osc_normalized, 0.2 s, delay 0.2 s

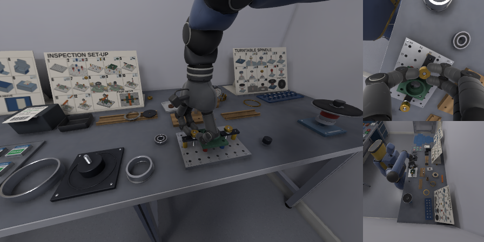R 434 -66 61, 0 0 -100, 85 53 0, 14, tips 0 -20 158, 15 17 160, -15 17 159. Base. Head -3 34. Camera 142 -8 317, 83 -4 -56, -5 -100 0

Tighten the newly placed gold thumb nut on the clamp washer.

[0.000, 0.000, 0.000, 0.000, 0.000, 0.000, 0.71, 0.000, -0.019, 0.001, 0.000, 0.018, 0.001, 0.000, 0.019, 0.001, 0.000, 0.000, 0.000, 0.000, 0.000]
